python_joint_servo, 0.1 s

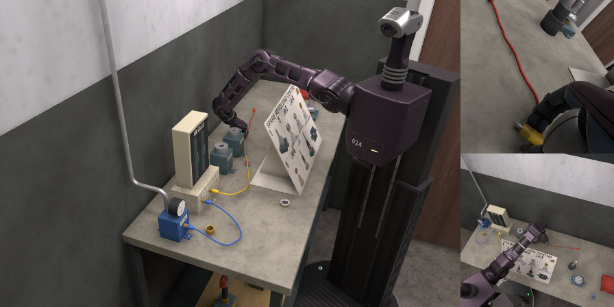R joints -17 102 -52 73 -61 66 -17, 102 -606 14, 2 -6 -100, -96 27 -4, 22, tips 13 22 104, 20 57 105, 5 56 105, -8 34 56, -18 33 51. Torso joints 702. Base. Camera 1087 481 878, -55 -63 -54, -76 65 1
arm.servo_j([-0.289, 1.774, -0.902, 1.279, -1.067, 1.146, -0.297])
arm.gripper.move(0.022)
arm.move_thumb(0.013, 0.022, 0.104)
arm.move_index(0.020, 0.057, 0.105)
arm.move_middle(0.005, 0.056, 0.105)
arm.move_ring(-0.008, 0.034, 0.056)
arm.move_little(-0.018, 0.033, 0.051)
torso.move(0.702)
base.move(0.000, 0.000, 0.000)

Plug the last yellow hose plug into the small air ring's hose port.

arm.servo_j([-0.289, 1.768, -0.901, 1.279, -1.067, 1.139, -0.292])
arm.gripper.move(0.025)
arm.move_thumb(0.013, 0.022, 0.105)
arm.move_middle(0.004, 0.061, 0.107)
arm.move_little(-0.018, 0.033, 0.050)
